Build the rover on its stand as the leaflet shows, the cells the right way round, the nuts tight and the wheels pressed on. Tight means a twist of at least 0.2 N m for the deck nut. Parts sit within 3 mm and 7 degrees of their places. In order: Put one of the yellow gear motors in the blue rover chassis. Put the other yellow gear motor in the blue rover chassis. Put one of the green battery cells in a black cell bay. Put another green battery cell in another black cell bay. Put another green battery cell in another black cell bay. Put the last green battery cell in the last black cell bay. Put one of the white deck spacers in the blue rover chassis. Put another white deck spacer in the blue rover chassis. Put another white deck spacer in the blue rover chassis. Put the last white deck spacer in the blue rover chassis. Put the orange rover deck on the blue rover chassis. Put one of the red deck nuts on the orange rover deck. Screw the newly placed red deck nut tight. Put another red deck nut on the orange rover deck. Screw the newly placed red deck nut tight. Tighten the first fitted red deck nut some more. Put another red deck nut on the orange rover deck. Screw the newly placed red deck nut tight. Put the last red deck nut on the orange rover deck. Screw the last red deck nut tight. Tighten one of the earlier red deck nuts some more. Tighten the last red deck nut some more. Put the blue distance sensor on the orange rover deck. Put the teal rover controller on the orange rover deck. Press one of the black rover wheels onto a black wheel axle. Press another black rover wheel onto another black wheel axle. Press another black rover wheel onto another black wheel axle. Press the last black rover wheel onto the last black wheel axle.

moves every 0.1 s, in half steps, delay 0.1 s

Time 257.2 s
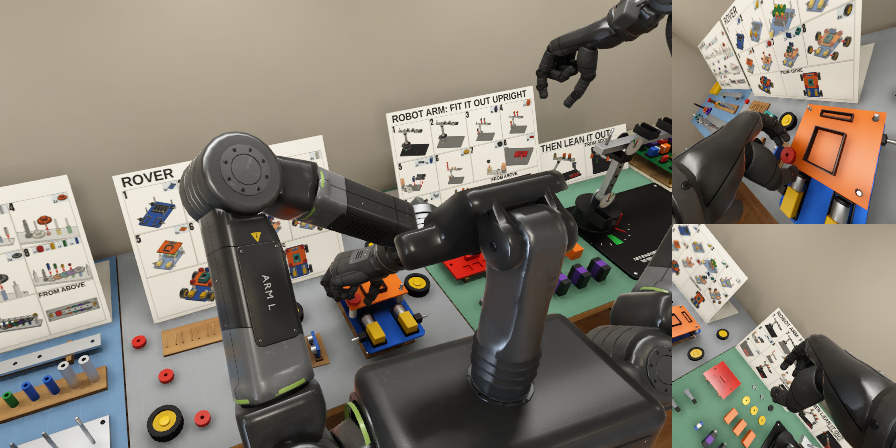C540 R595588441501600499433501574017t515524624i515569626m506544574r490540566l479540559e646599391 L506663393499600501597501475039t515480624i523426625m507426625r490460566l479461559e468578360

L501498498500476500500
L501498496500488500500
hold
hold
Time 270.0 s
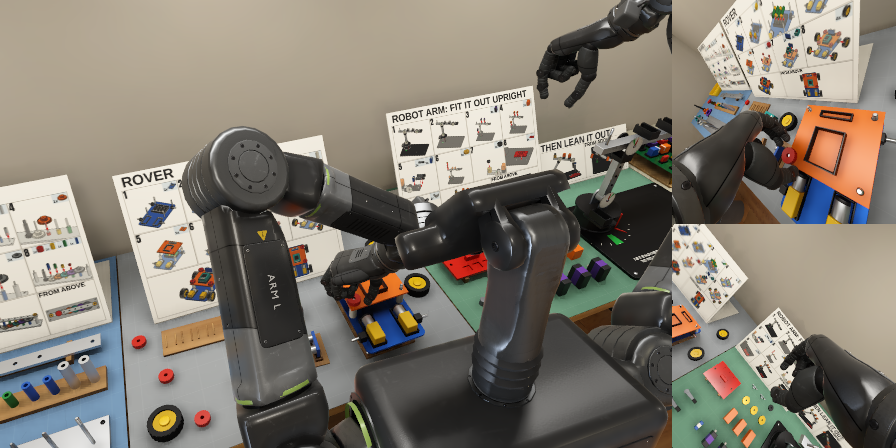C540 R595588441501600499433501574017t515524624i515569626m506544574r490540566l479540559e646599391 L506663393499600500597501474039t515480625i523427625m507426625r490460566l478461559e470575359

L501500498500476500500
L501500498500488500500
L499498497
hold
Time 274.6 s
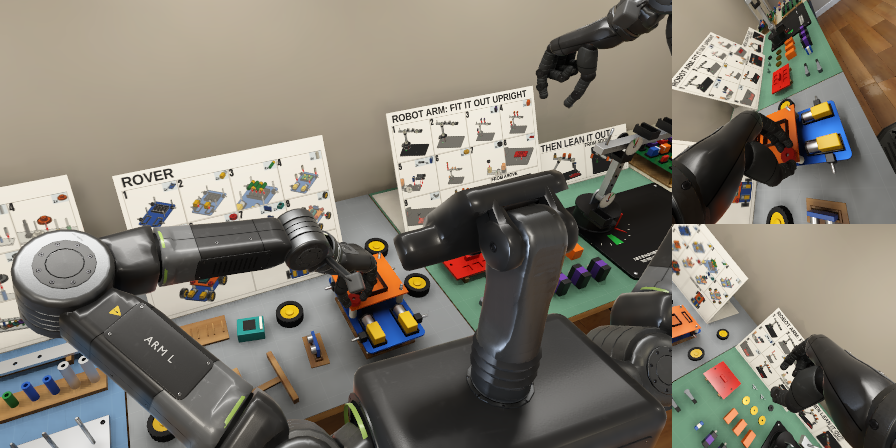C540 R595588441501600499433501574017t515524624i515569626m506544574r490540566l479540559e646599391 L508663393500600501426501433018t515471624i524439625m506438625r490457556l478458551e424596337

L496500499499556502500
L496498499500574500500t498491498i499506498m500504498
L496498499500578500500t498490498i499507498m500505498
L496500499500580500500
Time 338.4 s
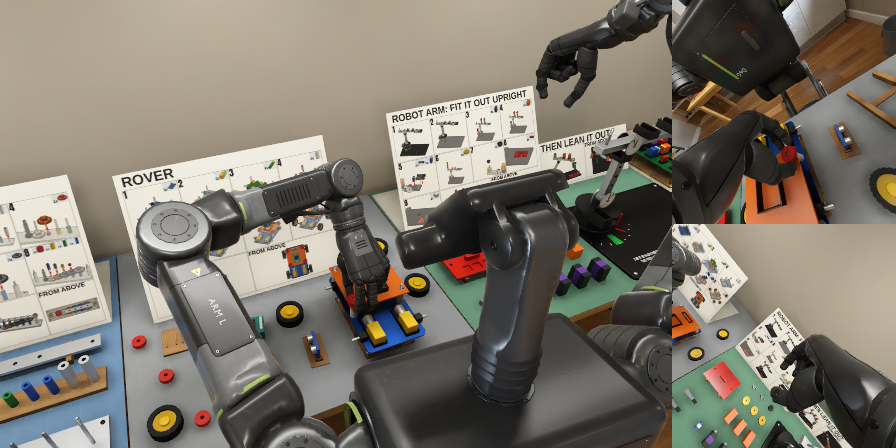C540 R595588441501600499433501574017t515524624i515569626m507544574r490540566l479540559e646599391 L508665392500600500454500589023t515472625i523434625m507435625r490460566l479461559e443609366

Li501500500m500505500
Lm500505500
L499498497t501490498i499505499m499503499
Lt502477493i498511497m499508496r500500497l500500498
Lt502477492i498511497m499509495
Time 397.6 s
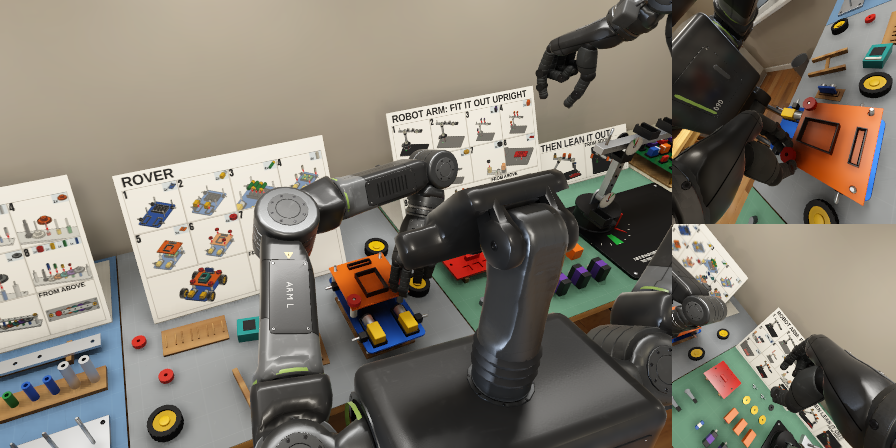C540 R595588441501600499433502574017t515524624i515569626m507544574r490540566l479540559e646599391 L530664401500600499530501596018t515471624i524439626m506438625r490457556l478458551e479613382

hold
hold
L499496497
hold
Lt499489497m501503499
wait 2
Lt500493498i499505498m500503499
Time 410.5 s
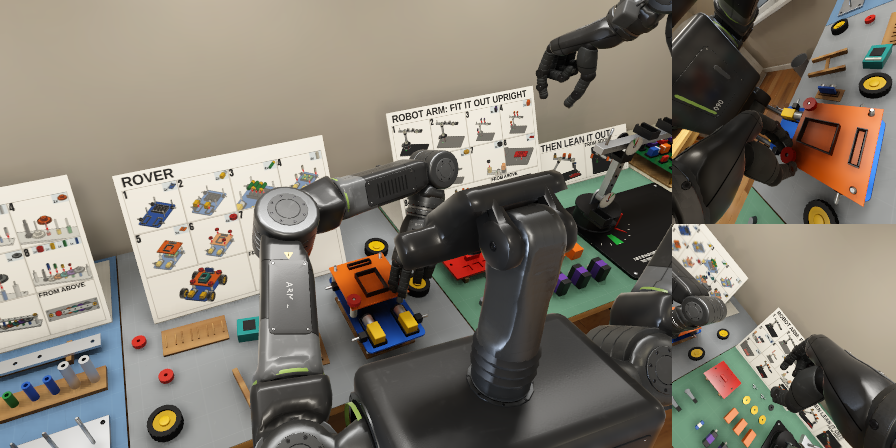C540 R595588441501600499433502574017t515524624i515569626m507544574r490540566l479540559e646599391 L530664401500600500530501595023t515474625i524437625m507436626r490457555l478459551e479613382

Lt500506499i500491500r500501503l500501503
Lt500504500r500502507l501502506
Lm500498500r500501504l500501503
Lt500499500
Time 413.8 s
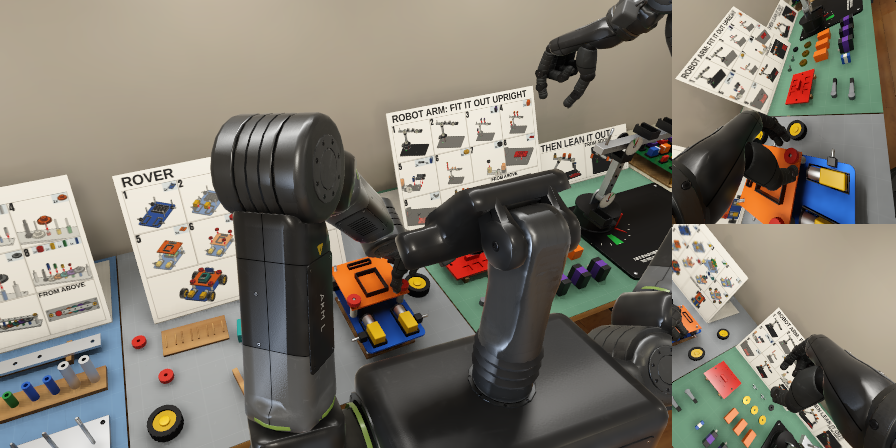C540 R595588441501600499433502574017t515524624i515569626m507544574r490540566l479540559e646598391 L531661403500600500451500413039t515480624i523426625m507426625r490460566l479461559e486558337

L501498498500478500500e504502500
L500498500502478501500e504500501
L499498497502480501500
L499502497500464500500e516500502
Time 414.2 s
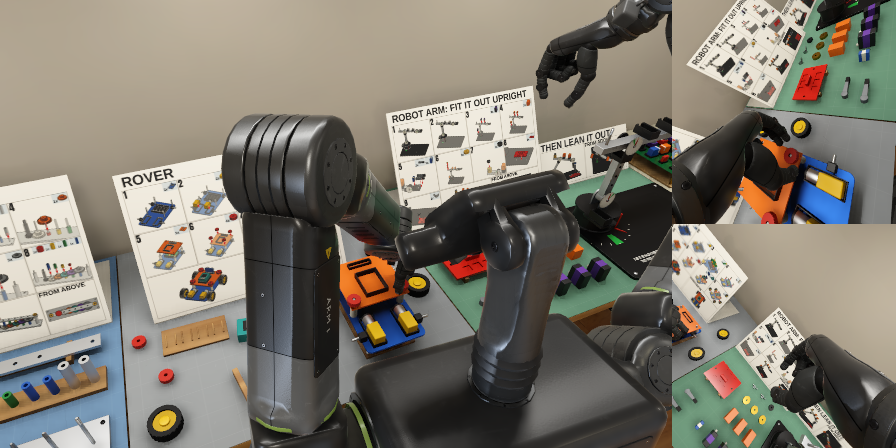C540 R595588441501600499433502574017t515524624i515569626m507544574r490540566l479540559e646599391 L531661403499600501466500406039t515480624i523426625m507426625r490460566l479461559e488557336

L499506497500436500500e516508515
L501510498501416498500e510518536
L500508500503414499500e508524546
L499506497500424500500e504528551
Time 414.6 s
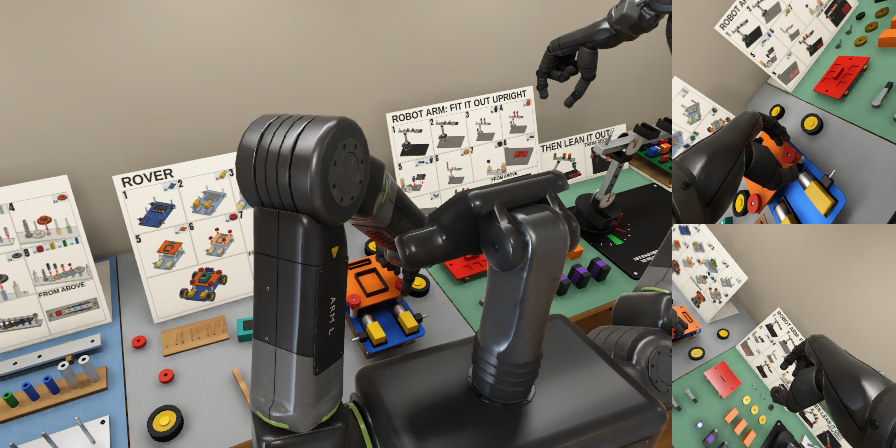C540 R595588441501600499433502574017t515524624i515569626m507544574r490540566l479540559e646599391 L531662403500600501508501400039t515480624i523426625m507426625r490460566l479461559e491558338

L497504497500438500500e500530549
L497502497500452500500e499526540
L499500497500468500500e501520530
L501500498500482500500
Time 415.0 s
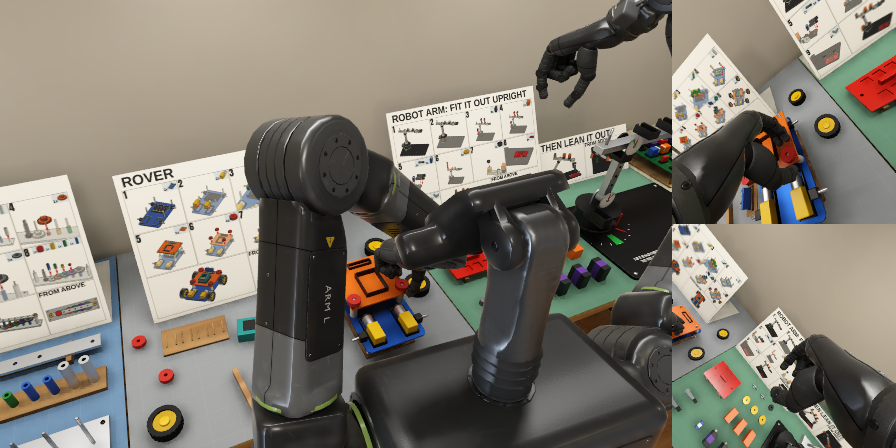C540 R595588441501600499433502574017t515524624i515569626m507544574r490540566l479540559e646599391 L530663403500600501546501411039t515480624i523426625m507426625r490460566l479461559e491563347

L501498498500492500500
hold
hold
Lt500498500i500502500m500503500
Lt500496500i500504500m500505500
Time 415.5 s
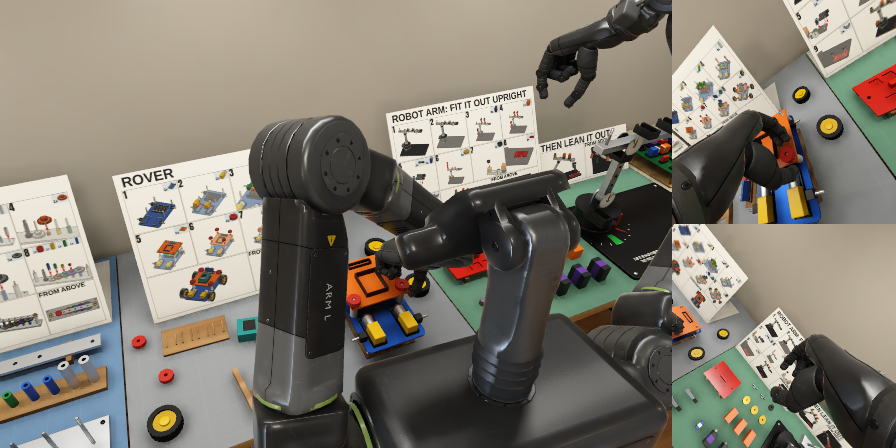C540 R595588441501600499433502574017t515524624i515569626m507544574r490540566l479540559e646599391 L530663403500600501551501414039t515480624i523426625m507426625r490460566l479461559e491565349

Lt500496500i500504500
Lt500496500i500504500m500505500
Lt500497500i500504500m500505500
Lt500497500i500504500m500505500
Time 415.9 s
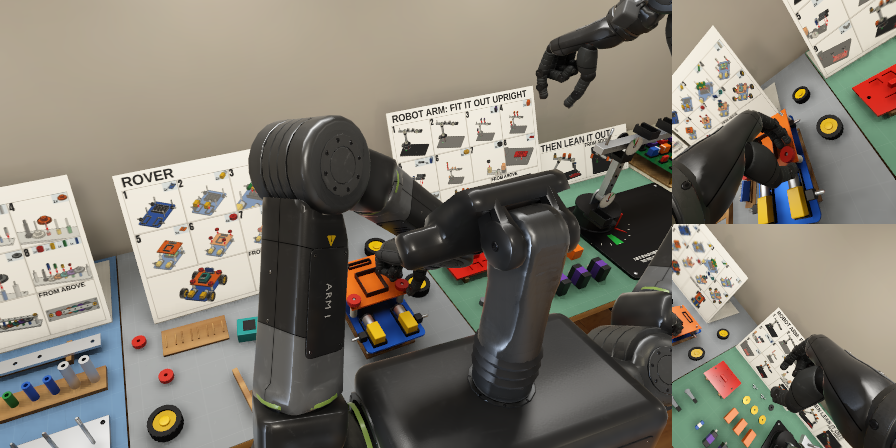C540 R595588441501600499433502574017t515524624i515569626m507544574r490540566l479540559e646599391 L530664403500600501551501414029t515475624i523431625m507432625r490460566l479461559e491565349

Lt500496500i500504500m500505500
Lt500496500i500504500m500505500
Lt500496500i500504500m499500500
Lt500501500i500504500
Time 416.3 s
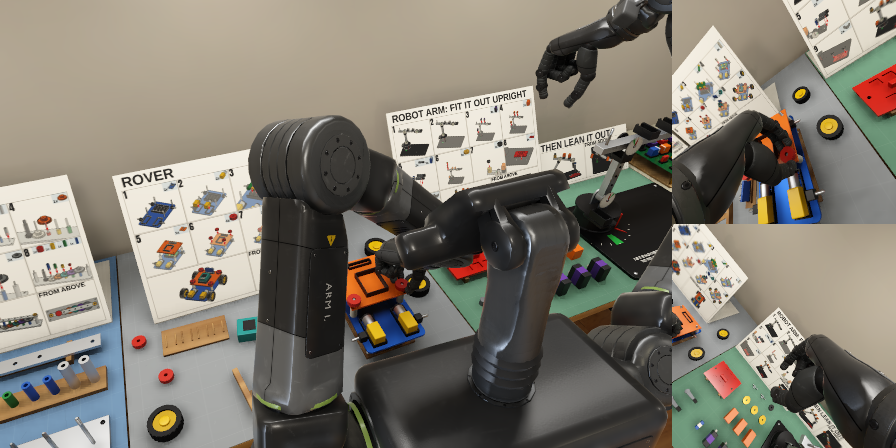C540 R595588441501600499433502574017t515524624i515569626m507544574r490540566l479540559e646599391 L530663403500600501551501414021t515472624i523436625m507436626r490460566l479461559e491565349

Li500505500
Lt500497499i500501499m500504499
Lt501492498i500503498m500506498r500500498l500499499
Li500502499m500505499r500500497l500500497
hold
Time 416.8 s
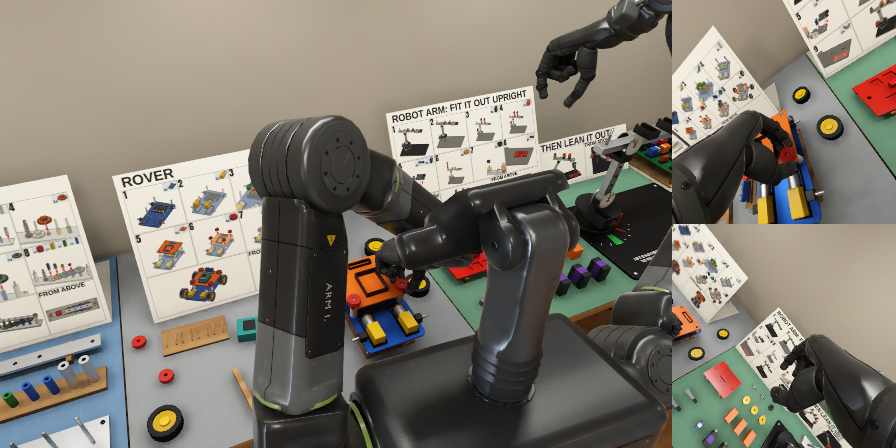C540 R595588441501600499433502574017t515524624i515569626m507544574r490540566l479540559e646599391 L530664403500600501551501414019t515471624i524438625m506436625r490460566l479461559e491565349

Lt500493498i499503499r500500497l501500497
Lt500493499i499504499m500505498r500500497
L499500497500508500500l501499498e486506508
L499500497500516500500r500500497l500500498e469510514
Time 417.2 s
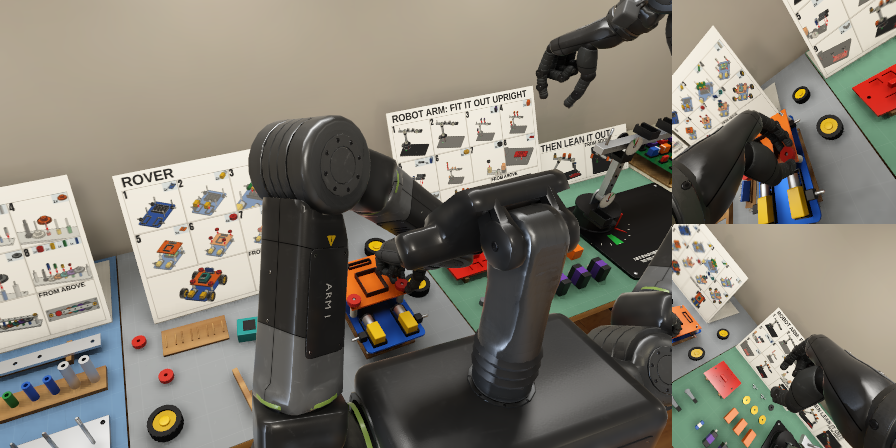C540 R595588441501600499433502574017t515524624i515569626m507544574r490540566l479540559e646599391 L530664403500600501551501414019t515470624i524438625m506436626r490460562l479461556e491565349

L497498497500530500500e444518523
L499498497500542500500t500492498r500499497l500500498e419530531
L499498497500560500500t500491498i499504499m500505498l500499498e391548537
L499498497500570500500m500506498r500499498e377564536
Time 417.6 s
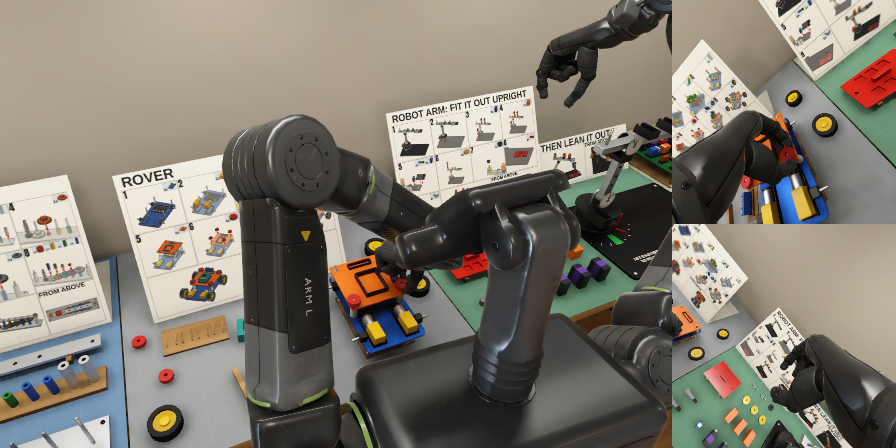C540 R595588441501600499433501574017t515524624i515569626m507544574r490540566l479540559e646598391 L530663403499600500534501406018t516470624i524438625m506436625r490460559l479461553e481568353

L499498497501578498500t499490497i499504499r500499498l500499499
L499500497501578498500l500499499
L499498497500580500500t498489497r499499499
L499498497500580500500r499498499l500499499
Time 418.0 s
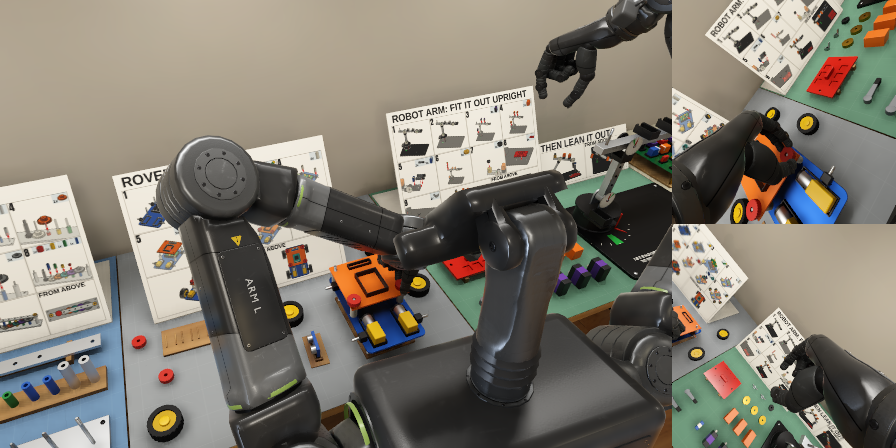C540 R595588441501600499433502574017t515524624i515569626m507544574r490540566l479540559e646599391 L531664403500600501485501401018t516470624i523439625m506437625r490458556l479459551e460579357

L496498499500578500500e441536492
L496498499501578498500
L498498499501576498500e447564510
L498498499500576500500e446594524
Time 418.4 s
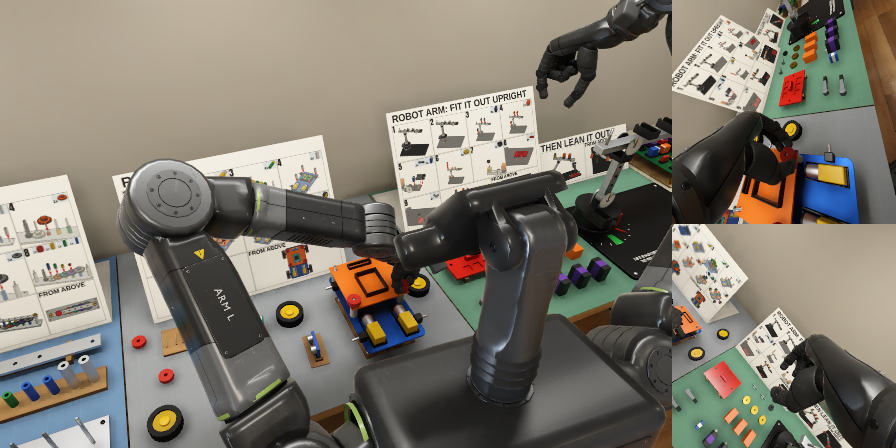C540 R595588441501600499433501574017t515524624i515569626m507544574r490540566l479540559e646599391 L531664403500600500437500422018t516470624i523439625m506437625r490457556l478458551e447586356

L498498499500578500500
L498498499500580500500
L499498497500582500500
L501498498498580499500e511576538
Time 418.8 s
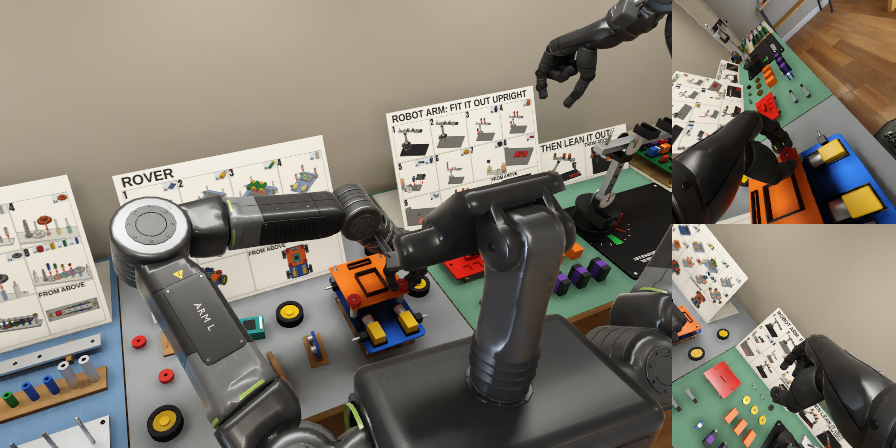C540 R595588441501600499433502574017t515524624i515569626m507544574r490540566l479540559e646599391 L531664402500600501407500464018t516470624i523439625m506437625r490457556l478458551e438604361

L501498498498580499500
L499498497498582499500
L500498496500582500500t497489497i500503499e548540542
L501498496499582502500
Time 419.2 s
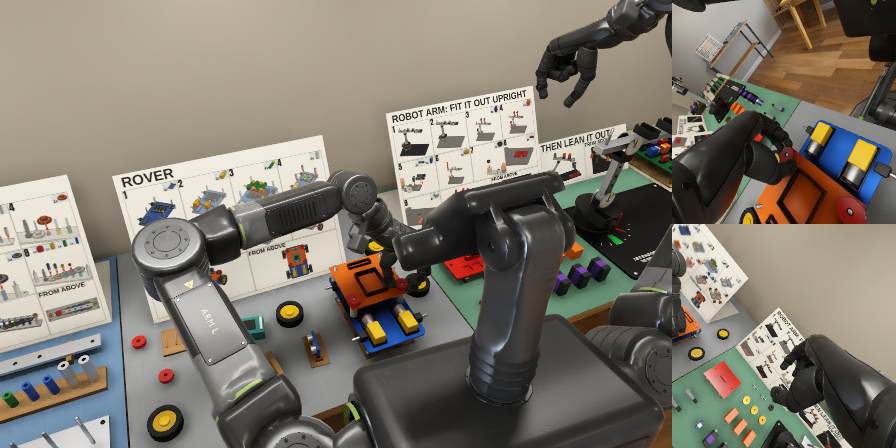C540 R595588441501600499433502574017t515524624i515569626m507544574r490540566l479540559e646599391 L531664402501600500401500517017t516470624i523439625m506437625r490457556l478458550e442618368

L501498496499582502500
L501498496499582502500e571514538
L501498496500582500500
L501498496499582502500e575490529
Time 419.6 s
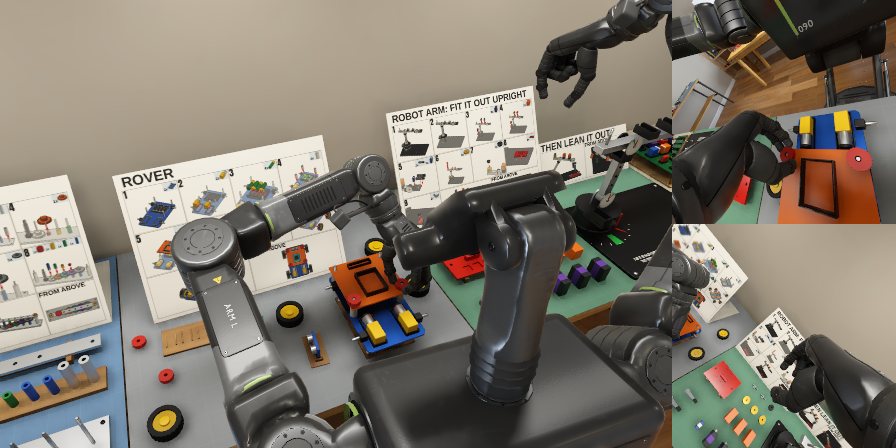C540 R595588441501600499433502574017t515524624i515569626m507544574r490540566l479540559e646599391 L531664402501600500424500565017t516470624i524439625m506437625r490457556l478458550e453623376

L501498496499582502500
L501498496499582502500e575488522
L501498496499580502500e572486519
L500498496499580502500e568472511
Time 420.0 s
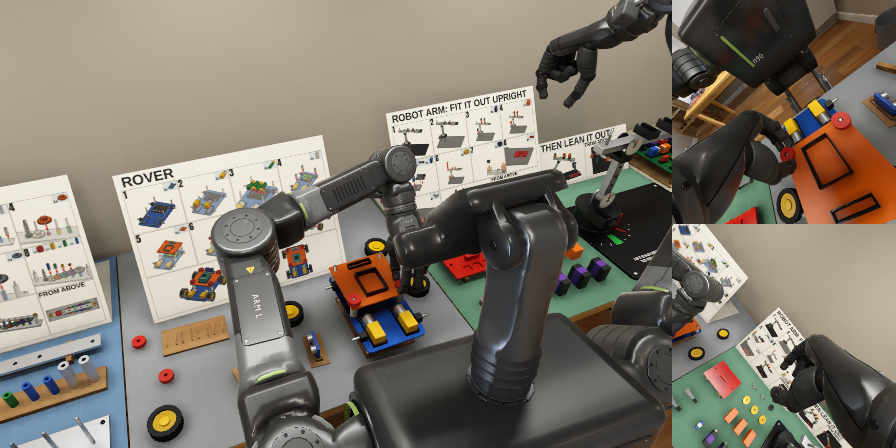C540 R595588441501600499433502574017t515524624i515569626m507544574r490540566l479540559e646599391 L530664402501600500469500595017t516470624i524439625m506437625r490457556l478458550e466622380

L500498496499572502500
L500496496501560503500e546474503
L500498496501544503500e536472501
L500496496501530503500e528470500
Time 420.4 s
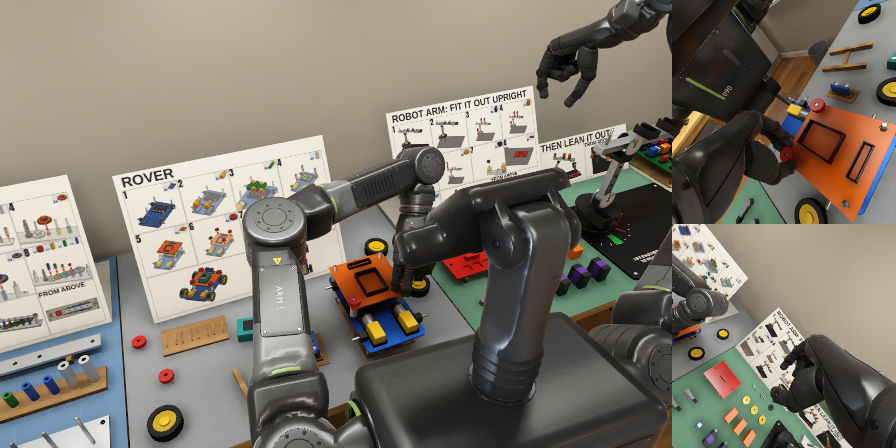C540 R595588441501600499433502574017t515524624i515569626m507544574r490540566l479540559e646598390 L530664402501600500516500599017t516470624i524439625m506437625r490457556l478458550e476618382

L500496494499516502500
hold
Lt497489497
hold
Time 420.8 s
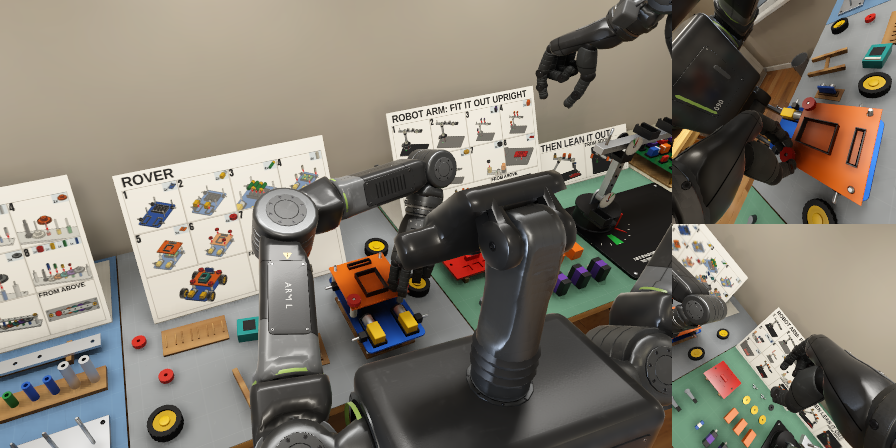C540 R595588441501600499433502574017t515524624i515569626m507544574r490540566l479540559e646599391 L530664402500600500529500596017t516470624i524439625m506437625r490457556l478458550e479614382

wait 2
Lt498493498i500501500m500503499
Lt500499500i500501500m500501500
Lt500501500i500499500m500499500
Lt500501500i500498500m500498500
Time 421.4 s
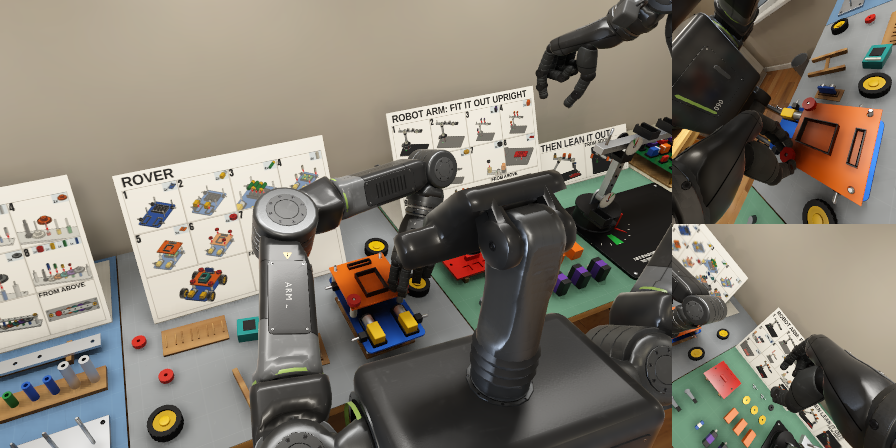C540 R595588441501600499433502574017t515524624i515569626m507544574r490540566l479540559e646599391 L530664402500600500529500596019t515471624i524439625m506437626r490457556l478458550e479614382

Lt499502500i500497500m500497500
Lt499502500i500497500m500497500
Lt499507500i500492500m500493500r500502502l500501502
Lt500508499i500491500m500493499r500501504l500501503
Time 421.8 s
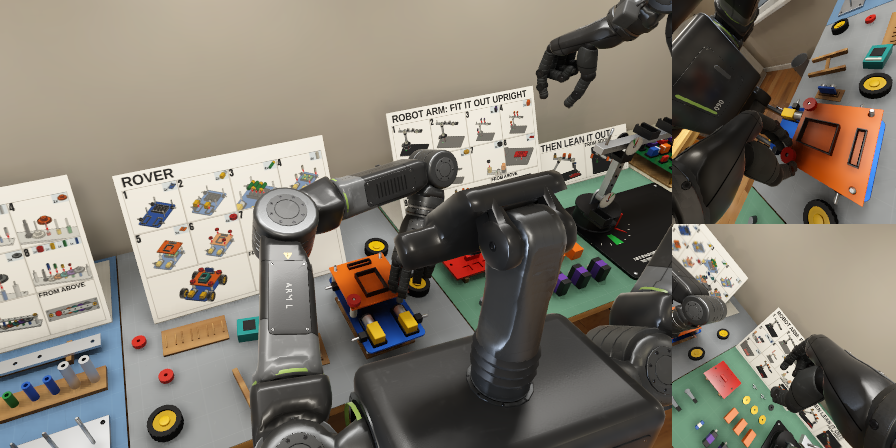C540 R595588441501600499433502574017t515524624i515569626m507544574r490540566l479540559e646599391 L530664401500600500529501596024t515474625i524436625m506434626r490457556l478458550e479614382

Lt500505500m500494500r500502507l501502506
Ll500500504
Lr500500504l500500502
Lr500500502l500500502
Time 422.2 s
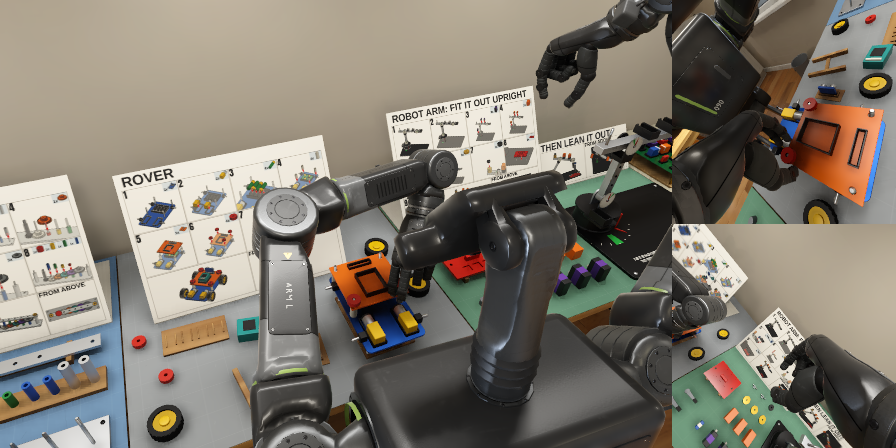C540 R595588441501600499433502574017t515524624i515569626m507544574r490540566l479540559e646599391 L530664401500600500529501596039t515481625i524427625m506427625r490459562l478460556e479614382

Lr500500502
hold
L499498497500498500500r500500502l500500502
L499498497500492500500r500501501
L499498497500480500500l501500501
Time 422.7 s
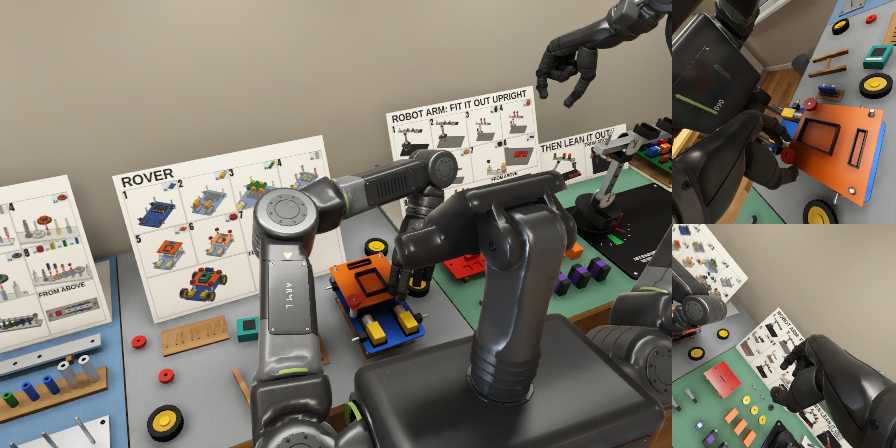C540 R595588441501600499433502574017t515524624i515569626m507544574r490540566l479540559e646599391 L530664401500600500529501596039t515480625i524427625m506426626r490459565l478460558e479614382

L499496497500466500500r500501501l501501501e484496496
L499494497500452500500
L499492497502438501500
L500492496501426498500e449496489
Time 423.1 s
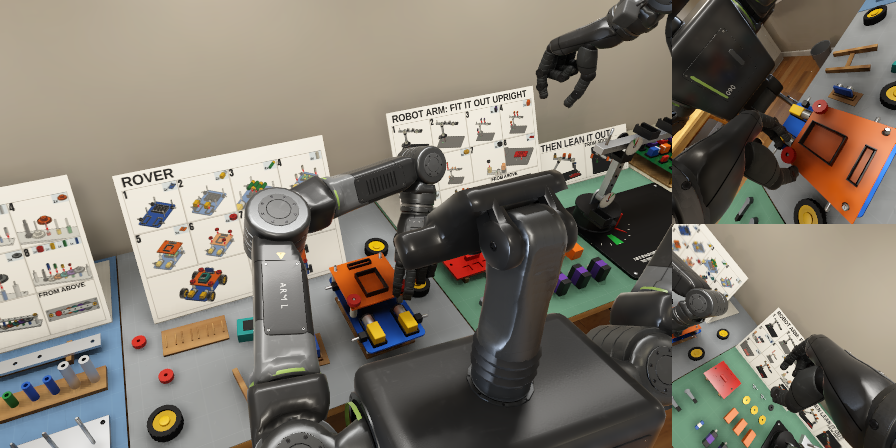C540 R595588441501600499433502574017t515524624i515569626m507544574r490540566l479540559e646599391 L530663401499600499504501600039t515480625i524427625m506426626r490460566l479461560e476613381

L499488497501414498500
L499486497501406498500
L501488496501402498500e418506473
L501490496501402498500
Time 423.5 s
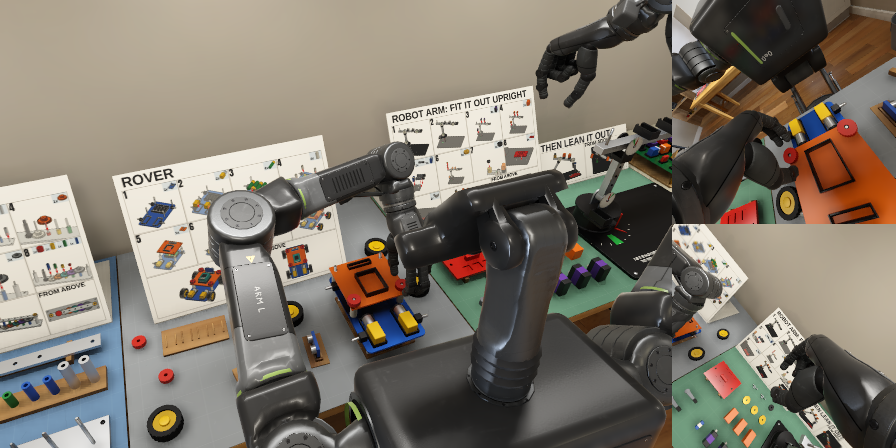C540 R595588441501600499433502574017t515524624i515569626m507544574r490540566l479540559e646599391 L531661402500600500448500585039t515480625i524427625m506426626r490460566l479461560e463612378

L501494498501402498500e422488459
L499494497501402498500
L499496497501402498500e441452447
L499496497503402499500
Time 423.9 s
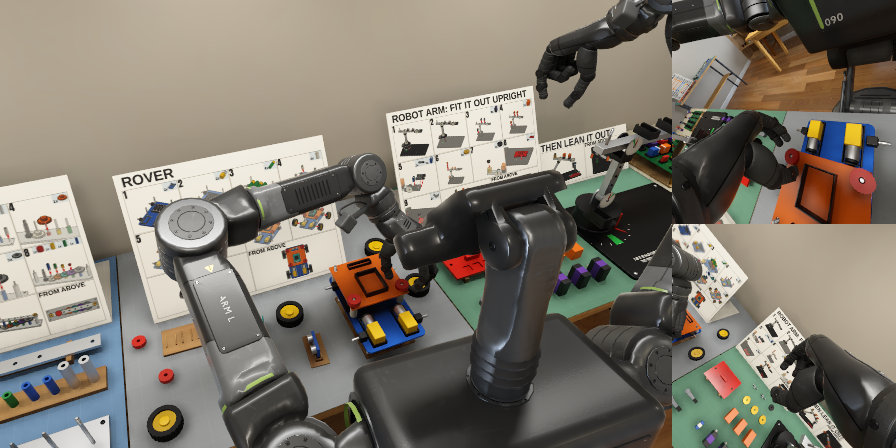C540 R595588441501600499433502574017t515524624i515569626m507544574r490540566l479540559e646599391 L531661402500600500406500534039t515480625i524427625m506426626r490460566l479461560e448610370

L501496498502404501500e477416444
L501498498500404500500
L500498500501402498500e542364435
L501500496503404499500
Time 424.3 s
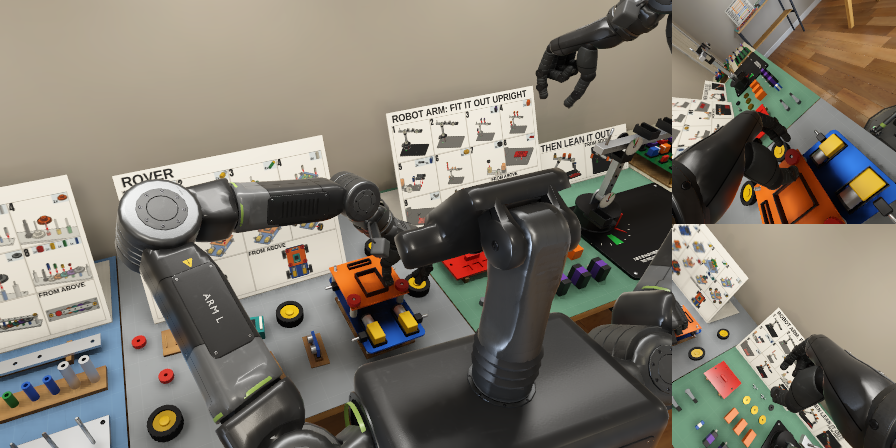C540 R595588441501600499433502574017t515524624i515569626m507544574r490540566l479540559e647598390 L532660403500600500405500470039t515480625i524427625m506426626r490460566l479461560e443595360

L500498494502404501500
L500496496502414501500
L496496499502438501500
L496498500501464498500
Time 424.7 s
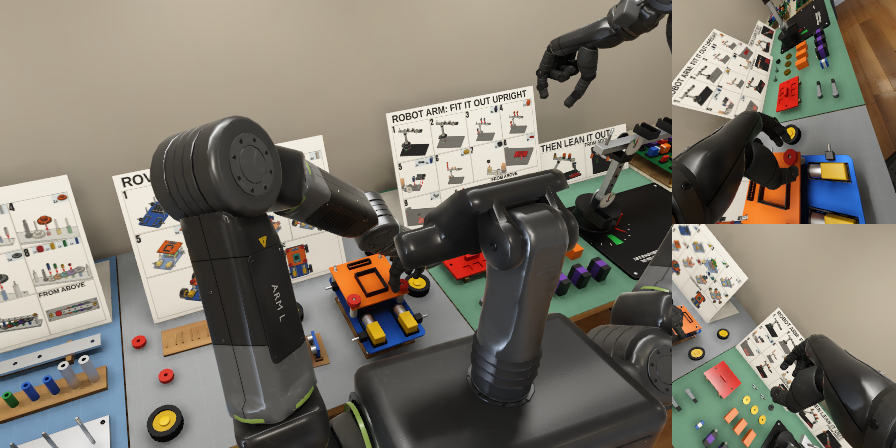C540 R595588441501600499433501574017t515524624i515569626m507544574r490540566l479540559e646599391 L531661402499600500439500421039t515480625i524427625m506426626r490460566l479461560e470563343

L496500500501478498500
L494500498500480500500
L498500495497480501500e532494489
L501498496499482502500e502502501
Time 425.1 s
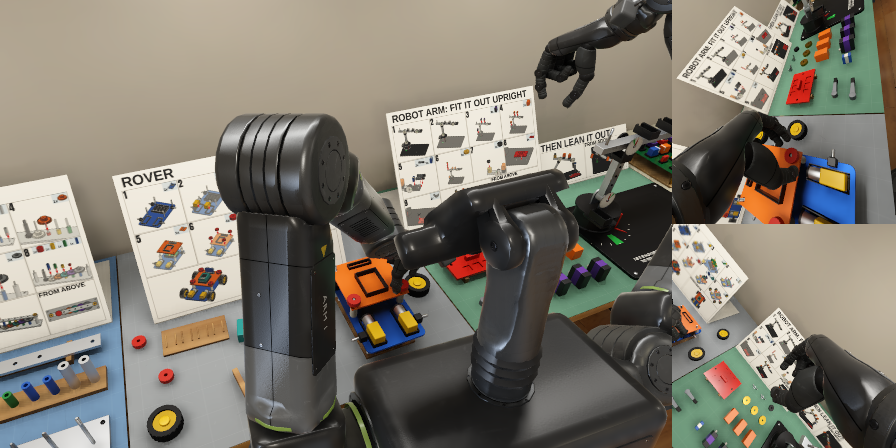C540 R594588441501600499433502574017t515524624i515569626m507544574r490540566l479540559e646598391 L531661403500600500453500412039t515480625i524427625m506426626r490460566l479461560e487557336

L501498498502482501500e494504504
L500498500503480499500e506500500
L498498499501480498500
L499500497500476500500e515500499
